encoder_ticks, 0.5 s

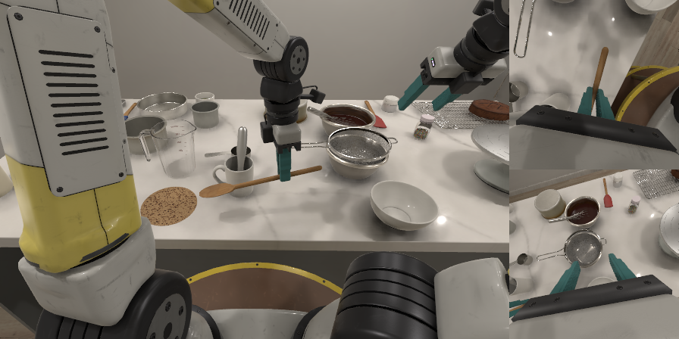R joints -63 -39 -57 117 -50 55 18, 500 -359 275, 57 0 -82, 0 -100 0, 65. L joints -13 14 22 118 -12 50 -38, 436 -63 127, 2 -9 -100, -99 -17 0, 11. Camera -50 0 506, 80 1 -60, 1 -100 0
1334,1609,1397,3379,1474,2677,2248,65,1895,2212,2298,3394,1911,2621,1619,11

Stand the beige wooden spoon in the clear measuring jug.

1334,1610,1397,3379,1473,2677,2248,65,2020,2126,2266,3297,2081,2657,1522,0
